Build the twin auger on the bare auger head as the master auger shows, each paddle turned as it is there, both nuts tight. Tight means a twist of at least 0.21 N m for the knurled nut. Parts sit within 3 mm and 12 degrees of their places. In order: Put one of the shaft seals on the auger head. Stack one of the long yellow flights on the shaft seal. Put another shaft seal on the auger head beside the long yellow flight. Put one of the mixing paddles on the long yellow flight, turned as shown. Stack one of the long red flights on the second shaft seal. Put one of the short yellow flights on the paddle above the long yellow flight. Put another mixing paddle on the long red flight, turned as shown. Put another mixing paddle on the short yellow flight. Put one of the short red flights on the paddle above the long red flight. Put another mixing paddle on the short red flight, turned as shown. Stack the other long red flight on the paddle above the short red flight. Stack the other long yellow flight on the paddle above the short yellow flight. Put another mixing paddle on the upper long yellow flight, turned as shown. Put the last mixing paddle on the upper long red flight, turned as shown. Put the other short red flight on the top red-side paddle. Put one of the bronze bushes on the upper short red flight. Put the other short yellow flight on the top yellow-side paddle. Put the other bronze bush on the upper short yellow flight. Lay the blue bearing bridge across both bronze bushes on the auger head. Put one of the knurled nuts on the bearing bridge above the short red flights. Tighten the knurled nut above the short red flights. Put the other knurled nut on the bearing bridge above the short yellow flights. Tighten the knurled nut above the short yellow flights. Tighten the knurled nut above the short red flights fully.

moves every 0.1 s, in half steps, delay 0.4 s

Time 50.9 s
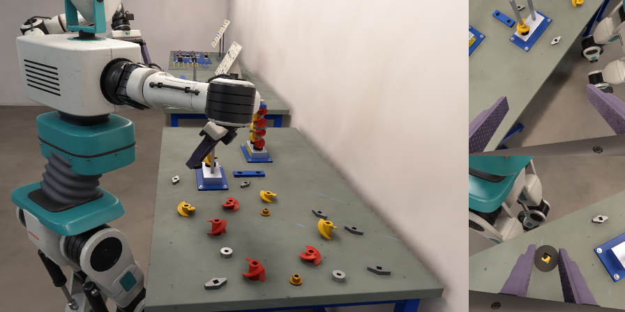C522 R476616516450582527547500588037e501548424 L411577627532591473437500423128e321540624

R518458592501526499500e540516575
R518462595500526500500e539510582
R519468596501526501500e532510584
R520474598501526499500e526508586
R519482593501524499500e521504581
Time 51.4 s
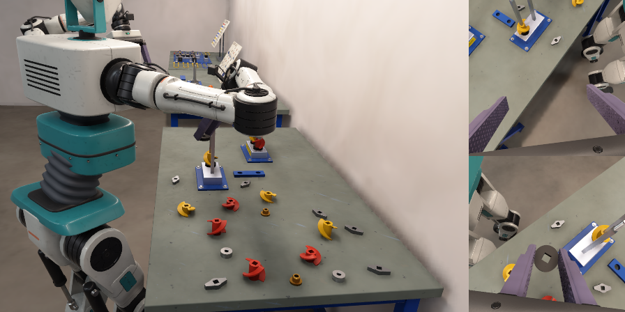C522 R480603541457582538567500574037e514556440 L411577627532591473437500423128e321540624

R515494578501520499500
R509504555501514499500
R507506527503508500500
hold
R500500500
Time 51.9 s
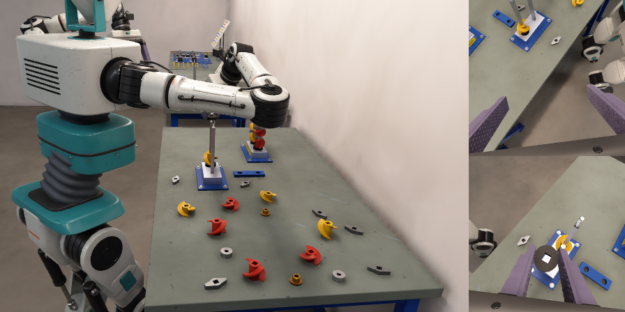C522 R485595565467582546582501558037e523559465 L411577627532591473437500423128e321540624

hold
hold
R500504500
R500508500499498499500
R500514500
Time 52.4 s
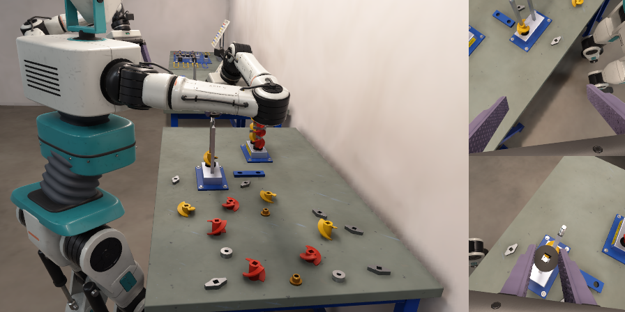C522 R487595575471582550587500550037e524559471 L411577627532591473437500423128e321540624

R500518500
R500528500
R500536500
R500538500
R499540499
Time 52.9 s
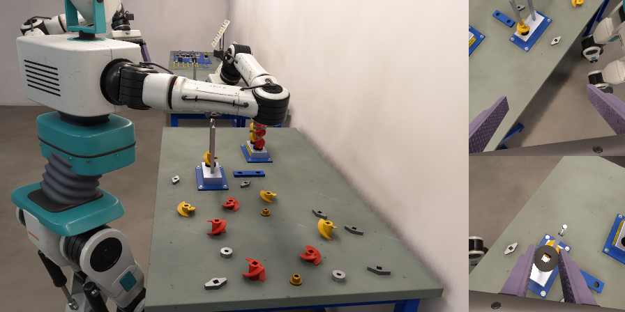C522 R487596575471582549586500551037e524560471 L411577627532591473437500423128e321540624

R500560500
R500584500
R500598500
R500592500500500500500
R500590500
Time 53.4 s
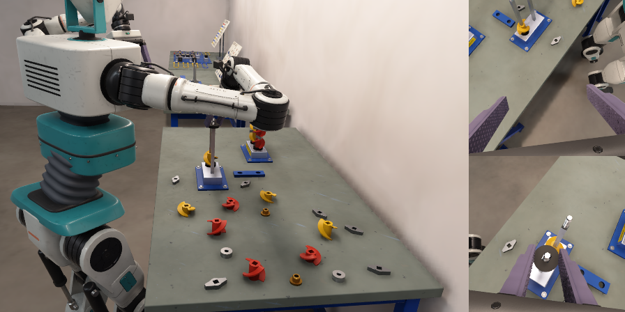C522 R487606575471582549586500551038e523563470 L411577627532591473437500423128e321540624

R501592501
R501592501e493526504
R500584500
R500560500
R500530500500500500514
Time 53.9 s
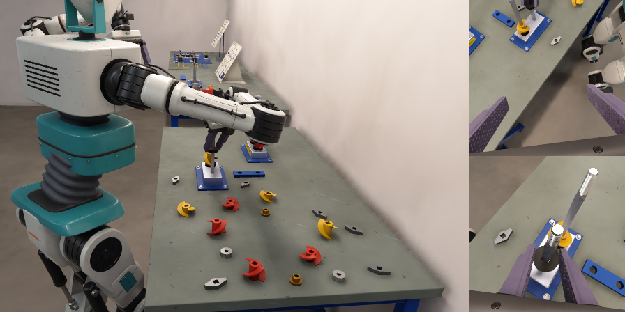C522 R487631575471582549586500551038e521572468 L411577627532591473437500423128e321540624

R500510500
hold
hold
hold
hold
